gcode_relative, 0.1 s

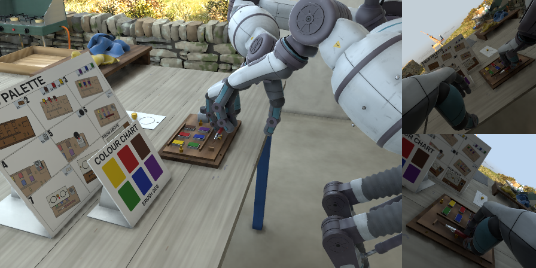R 544 191 50, 0 0 -100, 100 -5 0, 6, tips 22 43 153, 30 70 154, 6 70 154. L 421 443 192, -1 0 -100, -100 9 1, 59, tips 21 -18 153, 30 -98 155, 6 -98 155. Base. Camera 315 1128 540, 26 -84 -48, -95 -30 -1

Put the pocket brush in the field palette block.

T1 G91 G1 X0.8 Y0.8 Z-0.5 A0.0 B0.0 C0.0 S0.0
T2 G91 G1 X0.0 Y0.0 Z0.0 A0.0 B0.0 C0.0 S59.5
